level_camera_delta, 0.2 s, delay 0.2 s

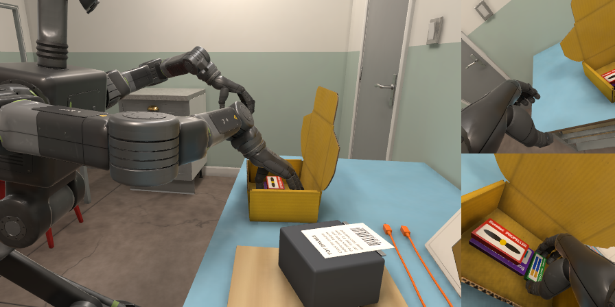R 111 334 724, -1 100 0, 100 1 -4, 53, tips 15 15 124, 21 82 126, 4 83 125, -12 76 122, -27 79 109. L 21 185 1057, 15 98 -13, -99 14 -7, 70, tips 15 -4 125, 21 -89 126, 4 -89 125, -13 -90 121, -27 -90 109. Base. Camera 356, 0 29 96, 100 0 0

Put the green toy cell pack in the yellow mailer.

R501500499500500500485t502525495i499482498m500493499r500500500l500500500 L500500500500500500501t500500500i500500500m500500500r500500500l500499501 B500500500
